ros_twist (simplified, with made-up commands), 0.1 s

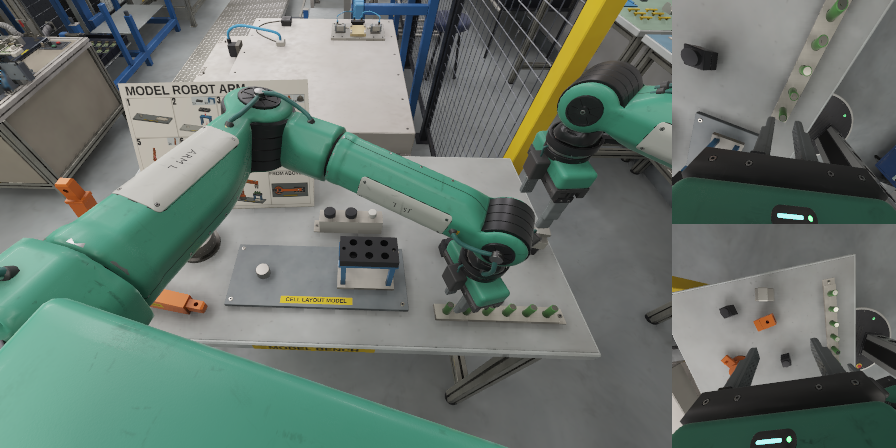R 599 -215 193, 3 -10 -99, -97 -26 0, 76. L 433 -119 76, 0 0 -100, -87 -50 0, 27. Base. Head 17 52. Camera 128 20 623, 59 18 -79, 29 -96 0

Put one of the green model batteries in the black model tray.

right_twist: {linear: {x: 0.000, y: 0.000, z: 0.000}, angular: {x: 0.00, y: 0.00, z: 0.00}}
right_gripper: {position: 0.076}
left_twist: {linear: {x: 0.001, y: 0.001, z: -0.008}, angular: {x: 0.00, y: 0.00, z: 0.00}}
left_gripper: {position: 0.027}
cmd_vel: {linear: {x: 0.000, y: 0.000}, angular: {z: 0.00}}
head: {pan: 0.00, tilt: 0.00}
